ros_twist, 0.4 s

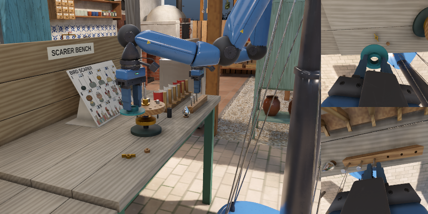R 371 -348 99, 0 0 -100, -20 -98 0, 15. L 530 370 206, 0 0 -100, -42 -91 0, 40. Base. Camera 241 1270 464, 20 -94 -27, -98 -20 -2

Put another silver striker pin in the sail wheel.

right_twist: {linear: {x: 0.000, y: 0.004, z: 0.168}, angular: {x: 0.00, y: 0.00, z: 0.00}}
right_gripper: {position: 0.008}
left_twist: {linear: {x: 0.000, y: 0.000, z: 0.000}, angular: {x: 0.00, y: 0.00, z: 0.00}}
left_gripper: {position: 0.029}
cmd_vel: {linear: {x: 0.000, y: 0.000}, angular: {z: 0.000}}
